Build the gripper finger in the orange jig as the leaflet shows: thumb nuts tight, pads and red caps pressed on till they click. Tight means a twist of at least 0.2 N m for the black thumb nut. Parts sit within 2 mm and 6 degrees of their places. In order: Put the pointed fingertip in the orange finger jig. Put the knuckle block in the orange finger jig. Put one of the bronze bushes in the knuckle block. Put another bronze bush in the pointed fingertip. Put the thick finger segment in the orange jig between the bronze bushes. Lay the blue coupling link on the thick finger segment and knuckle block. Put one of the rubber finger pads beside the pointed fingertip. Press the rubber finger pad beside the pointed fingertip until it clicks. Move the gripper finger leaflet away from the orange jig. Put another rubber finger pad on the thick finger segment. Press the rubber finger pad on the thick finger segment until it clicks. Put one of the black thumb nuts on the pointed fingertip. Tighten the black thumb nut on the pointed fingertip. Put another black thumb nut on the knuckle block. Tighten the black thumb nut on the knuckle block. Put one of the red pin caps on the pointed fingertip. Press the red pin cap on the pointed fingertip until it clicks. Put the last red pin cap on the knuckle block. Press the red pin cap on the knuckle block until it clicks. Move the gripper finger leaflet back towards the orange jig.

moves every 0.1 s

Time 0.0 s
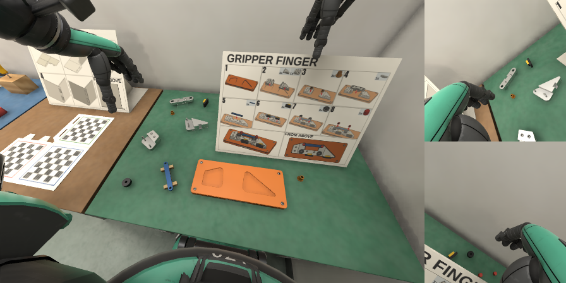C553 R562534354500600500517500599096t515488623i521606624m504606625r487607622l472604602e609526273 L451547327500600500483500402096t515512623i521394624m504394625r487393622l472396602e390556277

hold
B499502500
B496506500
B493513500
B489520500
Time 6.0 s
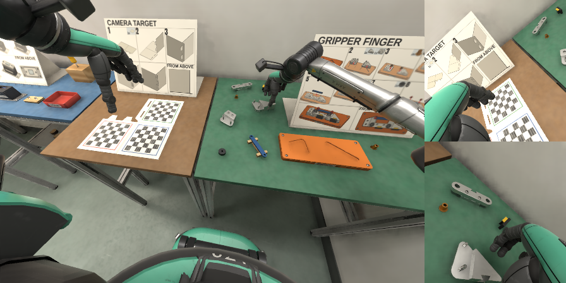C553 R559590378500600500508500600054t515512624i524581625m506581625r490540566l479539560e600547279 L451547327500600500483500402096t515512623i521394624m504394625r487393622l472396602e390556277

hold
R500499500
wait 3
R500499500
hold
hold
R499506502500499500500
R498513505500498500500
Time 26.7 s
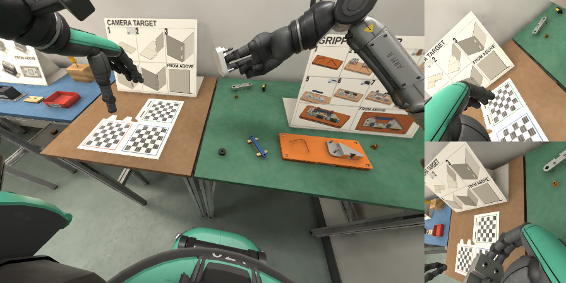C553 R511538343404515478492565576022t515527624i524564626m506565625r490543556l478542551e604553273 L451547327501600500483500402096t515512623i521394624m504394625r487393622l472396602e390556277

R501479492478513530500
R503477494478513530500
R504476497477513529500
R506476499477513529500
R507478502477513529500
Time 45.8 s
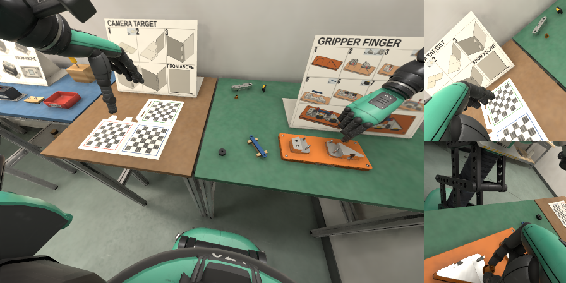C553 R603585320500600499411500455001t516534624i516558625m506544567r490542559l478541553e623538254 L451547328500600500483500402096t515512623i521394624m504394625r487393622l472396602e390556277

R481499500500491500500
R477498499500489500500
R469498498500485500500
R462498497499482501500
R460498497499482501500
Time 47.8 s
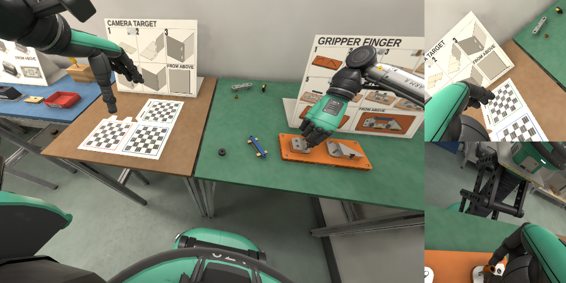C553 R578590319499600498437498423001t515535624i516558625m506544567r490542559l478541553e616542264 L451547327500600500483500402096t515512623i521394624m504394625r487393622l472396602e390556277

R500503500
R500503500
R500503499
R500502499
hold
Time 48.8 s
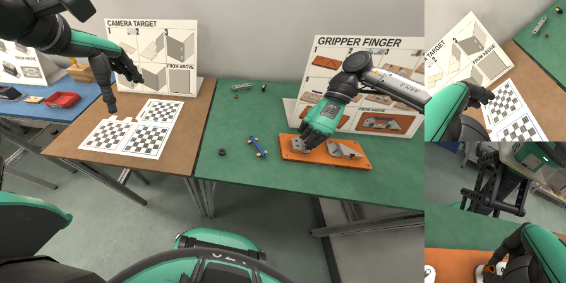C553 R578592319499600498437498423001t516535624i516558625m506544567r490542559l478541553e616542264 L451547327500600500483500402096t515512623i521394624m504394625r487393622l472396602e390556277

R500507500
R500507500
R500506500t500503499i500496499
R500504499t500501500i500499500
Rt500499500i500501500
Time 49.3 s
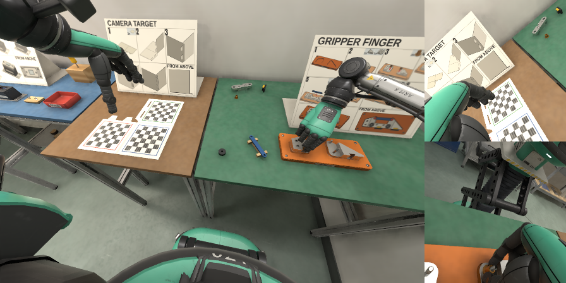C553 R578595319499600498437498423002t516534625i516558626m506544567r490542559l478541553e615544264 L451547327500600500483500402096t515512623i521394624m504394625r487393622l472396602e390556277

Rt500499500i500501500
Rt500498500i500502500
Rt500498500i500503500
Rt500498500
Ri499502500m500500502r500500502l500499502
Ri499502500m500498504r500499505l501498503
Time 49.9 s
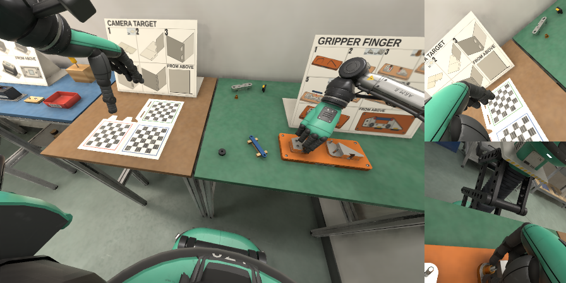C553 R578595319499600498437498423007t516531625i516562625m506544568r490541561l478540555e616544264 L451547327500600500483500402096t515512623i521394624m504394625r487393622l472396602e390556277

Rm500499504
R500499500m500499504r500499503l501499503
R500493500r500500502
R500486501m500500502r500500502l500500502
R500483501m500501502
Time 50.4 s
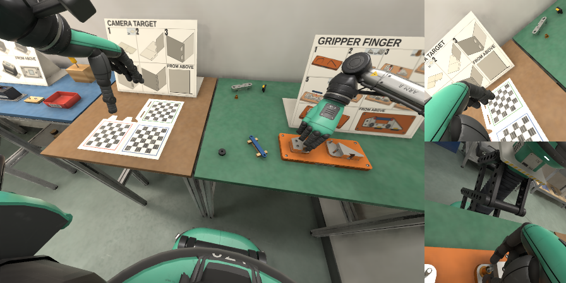C553 R578592319499600498436498423007t516531625i515563625m506542573r490540566l479539559e616543264 L451547327500600500483500402096t515512623i521394624m504394625r487393622l472396602e390556277

R500484500l500500501
R500490499
hold
hold
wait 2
R496492504500504500500
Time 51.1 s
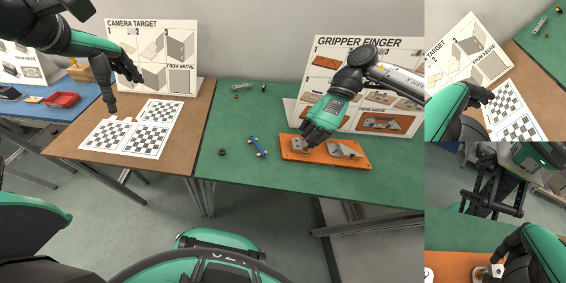C553 R578589319499600498436498423007t516531625i515563625m506543574r490541566l479539559e616541264 L451547327500600500483500402096t515512623i521394624m504394625r487393622l472396602e390556277

R490484508500508500500
R484474513501513500500
R480468516501517500500
R477462519500520500500
R475460520500521500500
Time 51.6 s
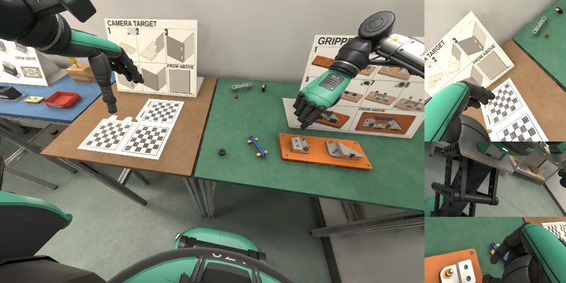C553 R569574327499600498418498443007t516531625i515563625m506543574r490541566l479539559e614538267 L451547327500600500483500402096t515512623i521394624m504394625r487393622l472396602e390556277

R477464518500519500500
R482469515501516500500e496486506
R487477511501512500500
R490482509501509500500
R489482510500509500500
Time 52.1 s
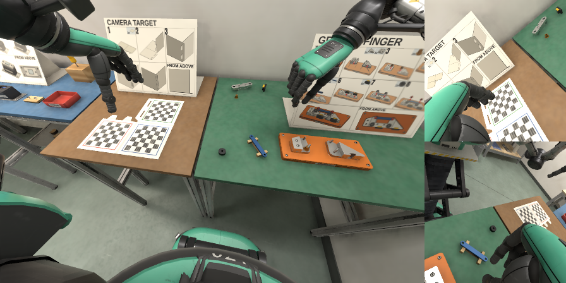C553 R561560333499600499407499464007t516531625i515563625m506543574r490541566l479539559e611532271 L451547327500600500483500402096t515512623i521394624m504394625r487393622l472396602e390556277

R486478513500512500500
R482472515500515500500
R480467517501517500500
R481469515501516500500
R484475513501513500500
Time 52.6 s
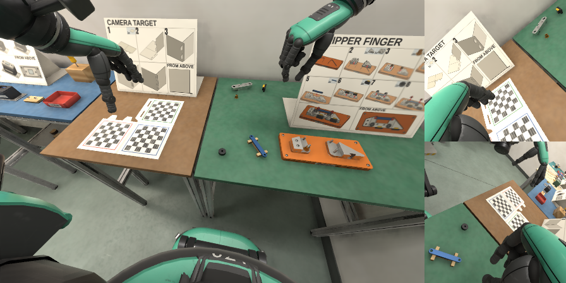C553 R553547340499600499401499487007t516531625i515563625m506543574r490541566l479539559e607525275 L451547327500600500483500402096t515512623i521394624m504394625r487393622l472396602e390556277

R488481510500510500500
R490483509500509500500
R488480510500511500500
R484474513501514500500
R479466517501518500500
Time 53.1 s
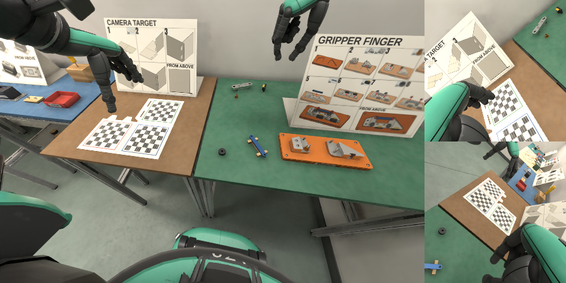C553 R546537346499600499400500506007t516531625i515563625m506543574r490541566l479539559e602520278 L451547327500600500483500402096t515512623i521394624m504394625r487393622l472396602e390556277

R475460520501520500500
R476460520500520499500
R479464517500518499500
R484473513501515500500
R489481510501511500500
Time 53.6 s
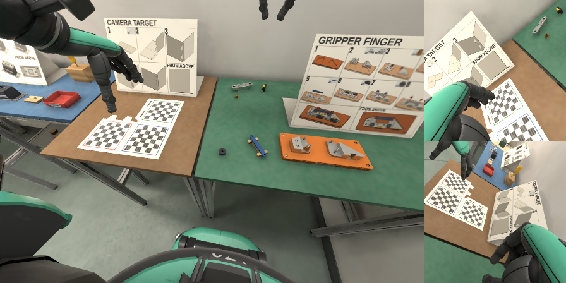C553 R535519355500600499407500537007t516531625i515563625m506543574r490541566l479539559e591508282 L451547327500600500483500402096t515512623i521394624m504394625r487393622l472396602e390556277

R495490506
hold
hold
hold
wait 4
B500497497
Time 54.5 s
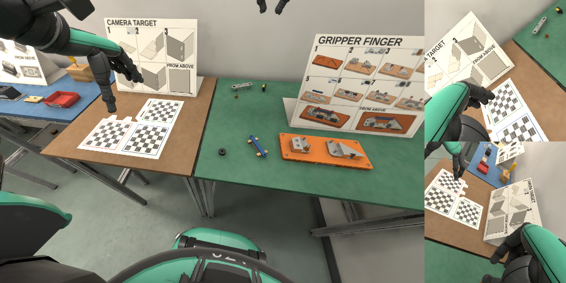C553 R534517357500600500409500542007t516531625i515563625m506543574r490541566l479539559e589506283 L451547327501600500483500402096t515512623i521394624m504394625r487393622l472396602e390556277

R500500499 B502487490
B504472479
B506458468
B507446459
B508439454
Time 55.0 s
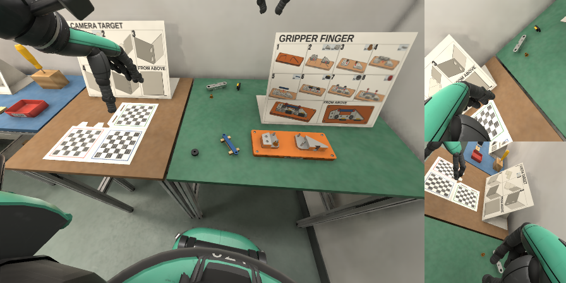C553 R534517357500600500409500542007t516531625i515563625m506543574r490541566l479539559e585506284 L451547327501600500483500402096t515512623i521394624m504394625r487393622l472396602e386556275

B508436451
B507438452
B506443456
B506452463
B505464472
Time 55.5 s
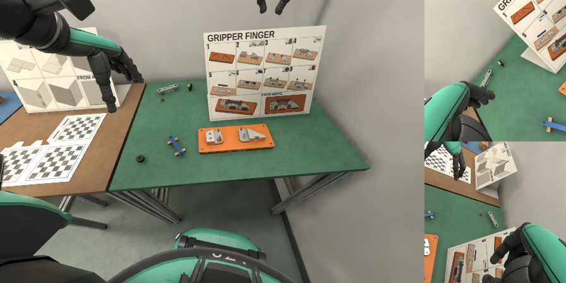C553 R534517357500600500409500542007t516531625i515563625m506543574r490541566l479539559e585507284 L451547327500600500483500402096t515512623i521394624m504394625r487393622l472396602e386556276

B503479484
hold
hold
hold
hold
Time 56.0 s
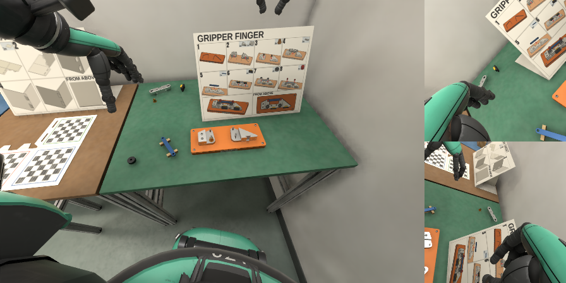C553 R534517357500600500409500542007t516531625i515563625m506543574r490541566l479539559e590507283 L451547327501600500483500402096t515512623i521394624m504394625r487393622l472396602e391556277

hold
hold
hold
hold
hold
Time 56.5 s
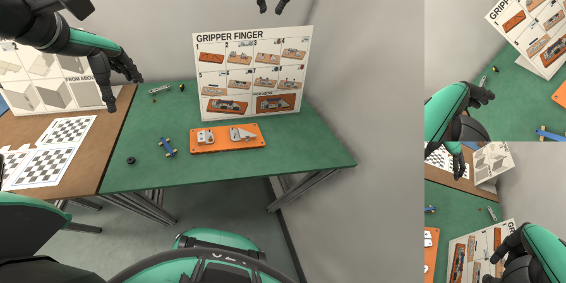C553 R534517357500600500409500542007t516531625i515563625m506543574r490541566l479539559e590507283 L451547327501600500483500402096t515512623i521394624m504394625r487393622l472396602e390556277

hold
hold
Le490487492
Le481473484
Le478465480
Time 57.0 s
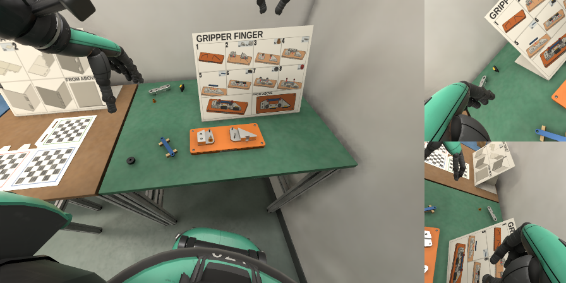C553 R534517357500600500409500542007t516531625i515563625m506543574r490541566l479539559e589507282 L451547327500600500483500402096t515512623i521394624m504394625r487393622l472396602e386551274

Le481464479
Le484464479
Le488467481
Le492471484
hold
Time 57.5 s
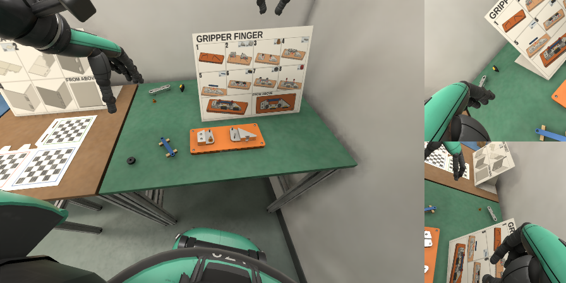C553 R534517357500600500409500542007t516531625i515563625m506543574r490541566l479539559e589507283 L451547327500600500483500402096t515512623i521394624m504394625r487393622l472396602e379535265

hold
hold
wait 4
Li499500500m500510500r500504501
Li497500500m500534493r500524499l501512505
Li495500500m501555471r501558481l504543504
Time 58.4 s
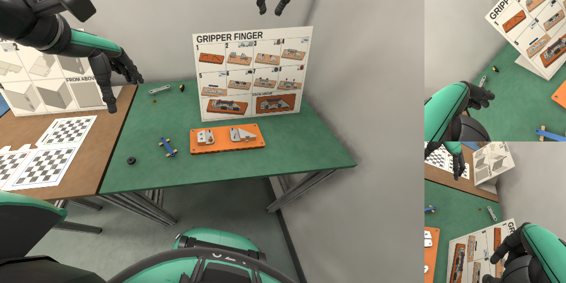C553 R534517357500600500409500542007t516531625i515563625m506543574r490541566l479539559e589507283 L451547327500600500483500402096t515512623i520394624m504408624r487401623l472398604e379533264

Li495500500m502548457r502559455l507562480
Lm502526462r503537450l506549456
Lm501508480r502510468l503521458
Lm500502493
Lm500500495l500499492
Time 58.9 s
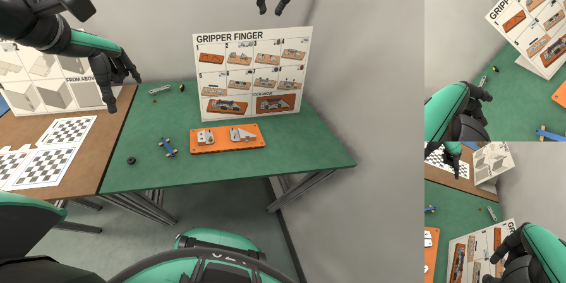C553 R534517357500600500409500542007t516531625i515563625m506543574r490541566l479539559e589507283 L451547327500600500483500402072t515512623i515395624m506457578r490460570l479462564e379533264

Lr500500496
Ll500500497
hold
hold
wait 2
L500500501i500504501
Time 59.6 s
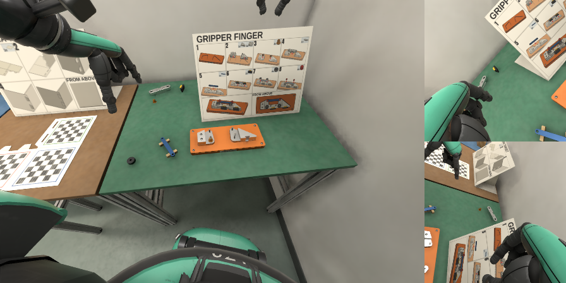C553 R534517357500600500409500542007t516531625i515563625m506543574r490541566l479539559e589507283 L451547328500600500483500402072t515512623i515395624m506456575r490460566l479461559e379533264

L498505508t500499500
L495510517t500494502i500511503m500500499r500499499
L493515526t500498501i500505501
L492518531t500494501i500509500
L491519533t500490500i500509499e505513510
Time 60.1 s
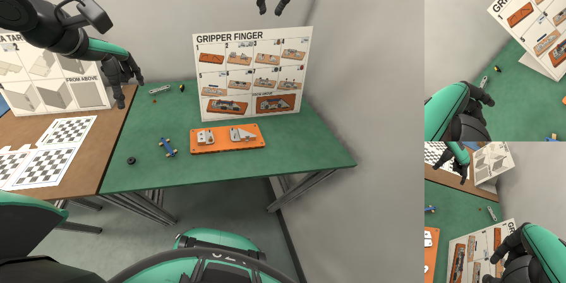C553 R534517357500600500409500542007t516531625i515563625m506543574r490541566l479539559e589507283 L448554338501600499482499402061t515507624i515407626m506456574r490459566l479461559e380538267

L490518533t500488500i500510499
L490516531t500492499i500511500m500500501
L491515529t500493499i500507500
L492514523501499500500t500490500i500506500
L494511518t500488500i500505500
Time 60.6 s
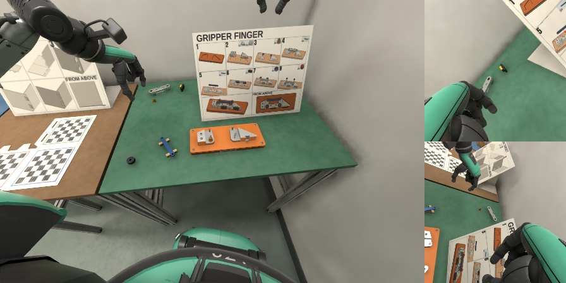C553 R534517357500600500409500542007t516531625i515563625m506543574r490541566l479539559e589506282 L443561352501600499483500401037t515490624i515421625m506456575r490459566l479461559e383544272

L494512519t500489500i500505500
L493515525t500490500i500505500
L492518530t500491500i500505500
L491520532t500491500i500505500
L493516527t500497500i500504500
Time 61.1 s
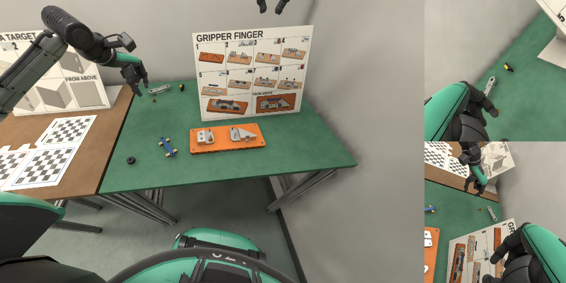C553 R534517357500600500409500542007t516531625i515563625m506543574r490541566l479539559e589506282 L440570366501600499483499401018t515476625i515428625m506456575r490459566l479461559e387550277

L494512521t500497500i500504500
L495510519
L494513521t501488497i501511497m500500498r500500499l500499499
L490517530t500498500i500502500m500500499r500500501l501500500
L487522538t501491498i501508498m500500498r500500499l501500499
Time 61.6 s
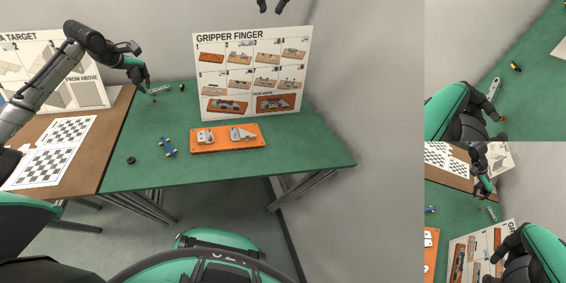C553 R534517357500600500409500542007t516531625i515563625m506543574r490541566l479539559e589507283 L436577379501600499483500401008t516469624i516435624m506456573r490459566l479461559e393554283

L486527541t499505501i499496501m500500501r500500501l500500501
L487528539501499501500i499497501
L491530529
L495530519
L498527509
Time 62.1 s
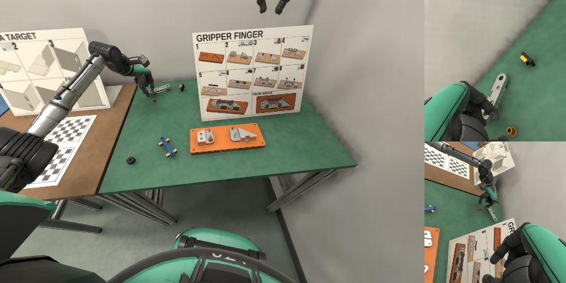C553 R534517357500600500409500542007t516531625i515563625m506543574r490541566l479539559e589506282 L431592394500600499484499401014t515473624i515433625m506456574r490459566l478461560e402559291

L499522503
L499513500
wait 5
L500499499
hold
hold
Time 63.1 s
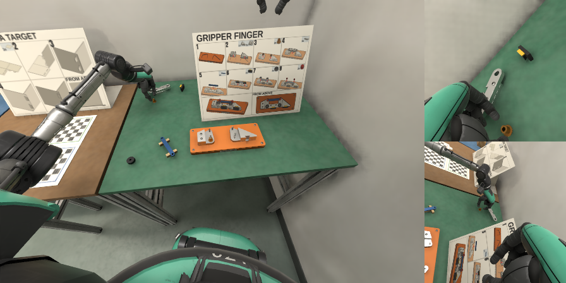C553 R534517357500600500409500542007t516531625i515563625m506543574r490541566l479539559e589507283 L431596394500600500484500401014t515473624i515433625m506456574r490459566l478461560e403561290

L500499500
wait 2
L500505501
L500510502
L501513501
L501510501
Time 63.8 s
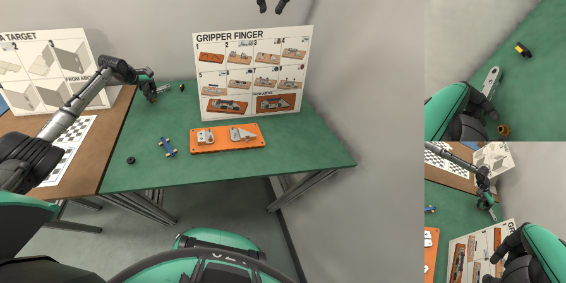C553 R534517357500600500409500542007t516531625i515563625m506543574r490541566l479539559e589507282 L431600394500600500484500401014t515473624i515433625m506456574r490459566l478461560e404562290

L501506500
hold
hold
Lt500497500i500503500
Lt500495500i500505500
Li500505500
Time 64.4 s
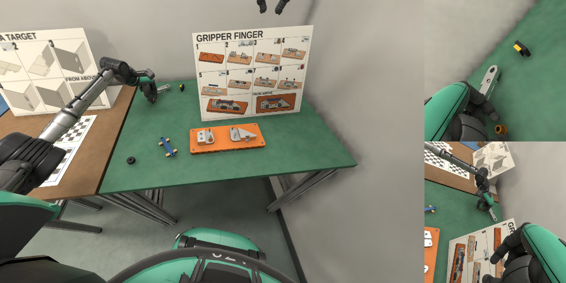C553 R534517357500600500409500542007t516531625i515563625m506543574r490541566l479539559e589507283 L431601395500600500484500401009t515470624i515435626m506456574r490459566l478461560e404562290

Lt500496500i500506500
Lt500496500i501506500
hold
Li500504499
Lt501495499i501507498m500500497r500500497l501500498
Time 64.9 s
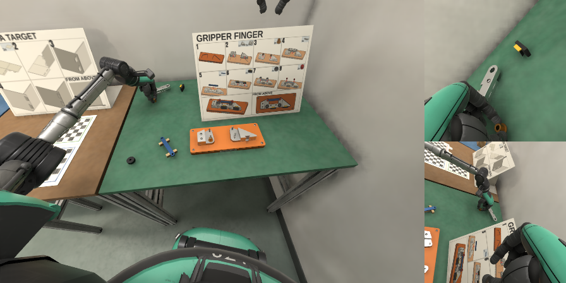C553 R534517357500600500409500542007t516531625i515563625m506543574r490541566l479539559e589507283 L431601395500600500484500401003t515466624i516441626m506456574r490459566l478461560e404562290

hold
Lt500494498m500500497l501500497
Lm500500497r500500497
Lm500500497l500500498
Lm500500497r500500497l500500498
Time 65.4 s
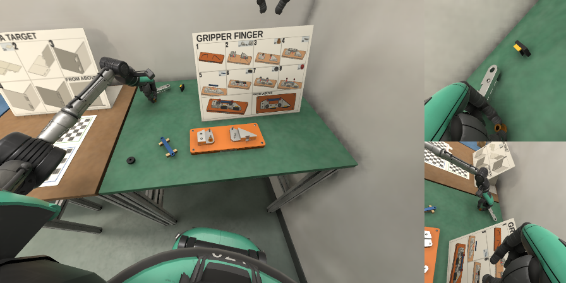C553 R534517357500600500409500542007t516531625i515563625m506543574r490541566l479539559e589507283 L431601395500600500484500401001t515465624i516443625m506456569r491460561l479461555e404562290

hold
L500499500
L500496500t501495499m500500498r499499499l500499499
L500492500
L500489500
L500488499
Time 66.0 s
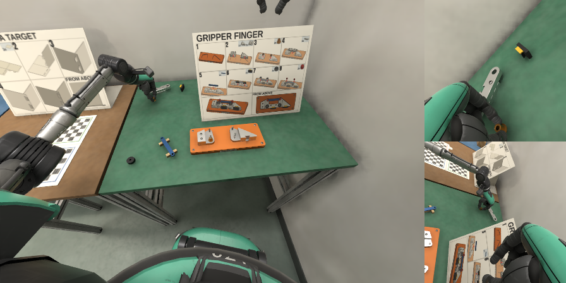C553 R534517357500600500409500542007t516531625i515563625m506543574r490541566l479539559e589507283 L431599395500600500484500401001t515466624i516442625m506456566r490459560l479460554e404562290

L500488499
L500489500
L500493500
L500497500
hold
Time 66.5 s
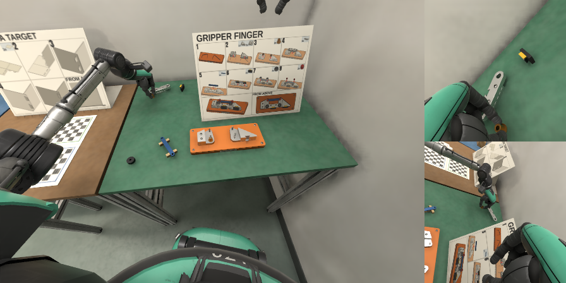C553 R534517357500600500409500542007t516531625i515563625m506543574r490541566l479539559e589507283 L431595395500600500484500401001t515466624i516442625m506456566r490459560l479460554e403560291

hold
L501489499
L504479496
L518476488e494493498
L533483478
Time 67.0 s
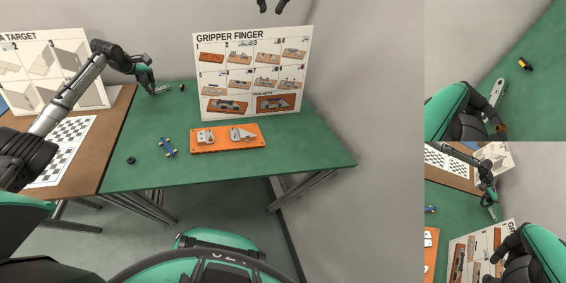C553 R534517357500600500409500542007t516531625i515563625m506543574r490541566l479539559e589507282 L436588391500600500484500401001t515466624i516442625m506456566r490459560l479460554e403559291

L543490470
L546496466499500499500
L546498465
L545498467
L540498473
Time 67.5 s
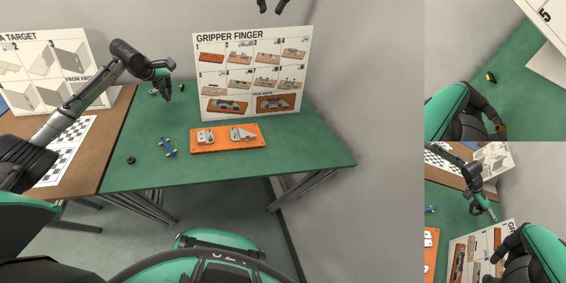C553 R534517357500600500409500542007t516531625i515563625m506543574r490541566l479539559e589507283 L458585375501600500484500401001t515466624i516442625m506456566r490459560l479460554e401561288

L533498479
L525499484
L521499487
L525499484
L532499479
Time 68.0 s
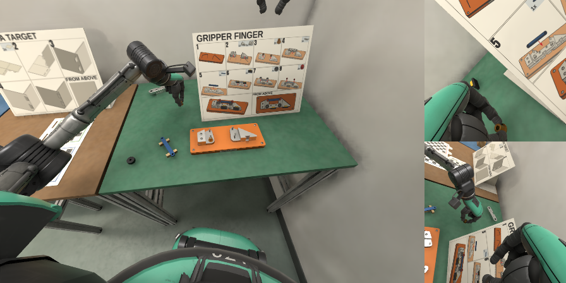C553 R534517357500600500409500542007t516531625i515563625m506543574r490541566l479539559e589507283 L470585368501600500484500401001t515466624i516442625m506456566r490459560l479460554e405564290

L538499474e513505507
L539498474
L532498478
L524499483
L521498485
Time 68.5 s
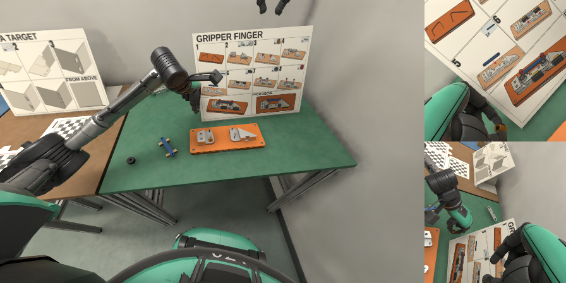C553 R534517357500600500409500542007t516531625i515563625m506543574r490541566l479539559e589507283 L486585357501600500484500401001t515466624i516442625m506456566r490459560l479460554e412567293

L523498483
L530498477
L538498471
L545498467
L548497467500500499500
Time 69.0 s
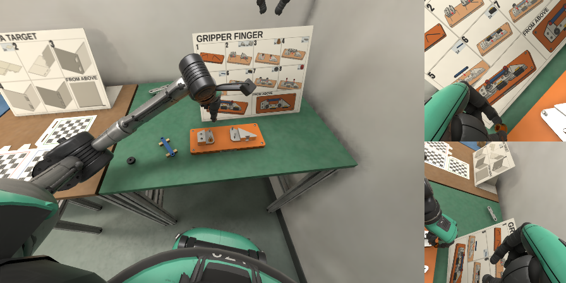C553 R534517357500600500409500542007t516531625i515563625m506543574r490541566l479539559e589507283 L505584343501600500484500401001t515466624i516442625m506456566r490459560l479460554e424571297

L546497469e538503511
L541497473
L529504480
L518511488
L507511494
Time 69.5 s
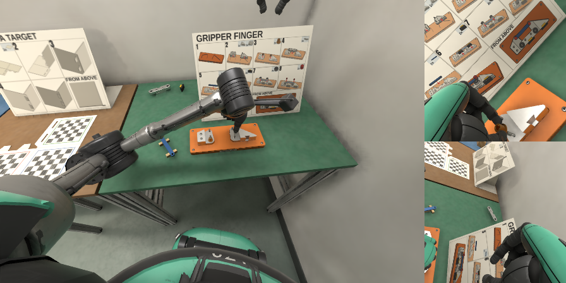C553 R534517357500600500409500542007t516531625i515563625m506543574r490541566l479539559e589507283 L521586332501600500484500401001t515466624i516442625m506456566r490459560l479460554e438573300

hold
L500500500
hold
hold
L499501500501500501500t501494498r500499499
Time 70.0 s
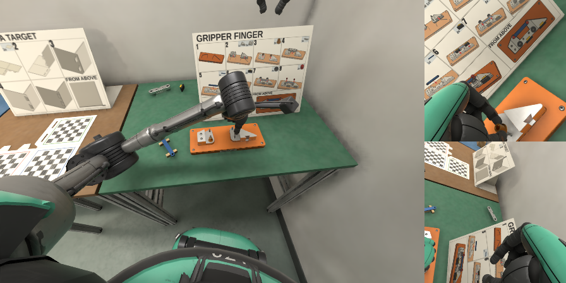C553 R534517357500600500409500542007t516531625i515563625m506543574r490541566l479539559e589507283 L521586332502600500484500401001t515466624i516442625m506456566r490459560l479460554e439573300

L498504500
L498505499502500501500
L499505499
L499503499501500501500
hold
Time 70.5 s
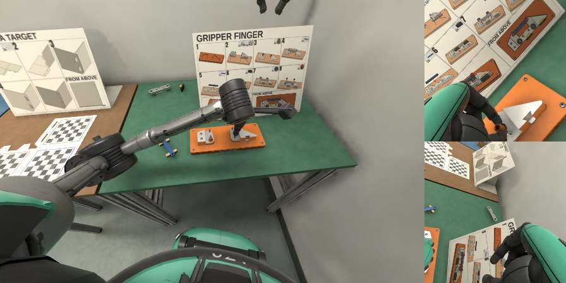C553 R534517357500600500409500542007t516531625i515563625m506543574r490541566l479539559e589507283 L521588332500600502484502401001t515465624i516442625m506456566r490458559l479460554e438574299

hold
L500499500
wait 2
L500499500502500500500
L499500500
L499501500
L499502500
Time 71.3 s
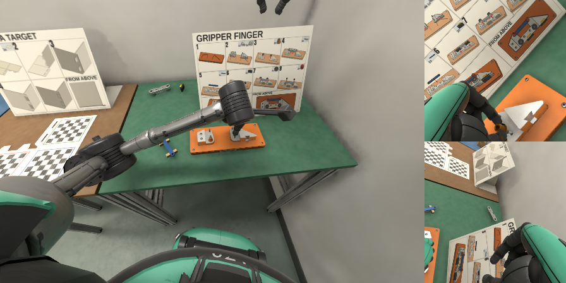C553 R534517357500600500409500542007t516531625i515563625m506543574r490541566l479539559e589507283 L520588332500600504484504401001t515465624i516442625m506456566r490458559l479460554e437574299

L500503500
L500503500
L500504499
hold
hold
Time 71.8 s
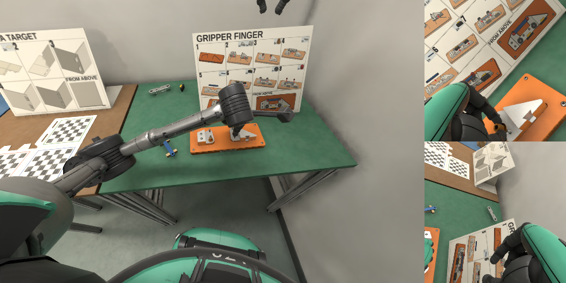C553 R534517357500600500409500542007t516531625i515563625m506543574r490541566l479539559e589507283 L520590332500600504484504401001t516465624i516442626m506456566r490458559l479460554e437574299

Lt501496499i500504499
L500500500m500500501r500500501
Lt500497499
L500500500l500500501
L500502500m500500501
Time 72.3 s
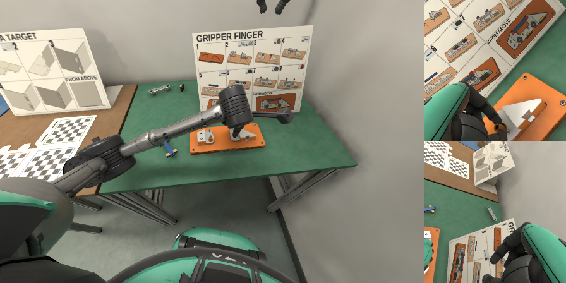C553 R534517357500600500409500542007t516531625i515563625m506543574r490541566l479539559e589507283 L520590332500600504484504401001t516465624i516442626m506456567r490458560l478460554e437574299

L500505500
L500506500
L500507499
L500507499
L500507499
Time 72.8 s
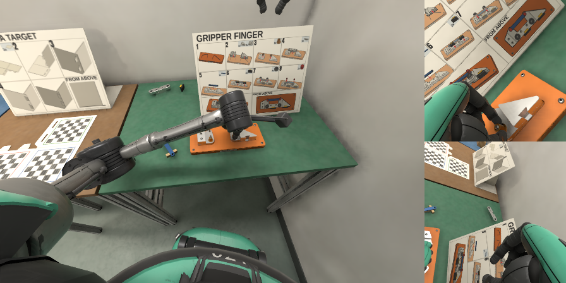C553 R534517357500600500409500542007t516531625i515563625m506543574r490541566l479539559e589507283 L520593332500600504484504401001t516465624i516442626m507456568r490458560l478460555e436575298

L500505500
L500504501i501503499
Lt500499500i500501500
L499501500t500501500i500499500
Lt500501500i499498500
